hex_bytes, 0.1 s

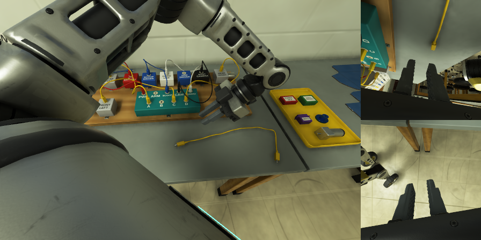R 509 250 -38, -11 95 28, 93 0 37, 21. L 78 346 268, -68 73 -9, 14 1 -99, 21. Base. Head 35 53. Camera 451, 0 80 60, 100 0 0

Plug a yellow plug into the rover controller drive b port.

800800800800800800CF2828847884798758798CFE800800800800800
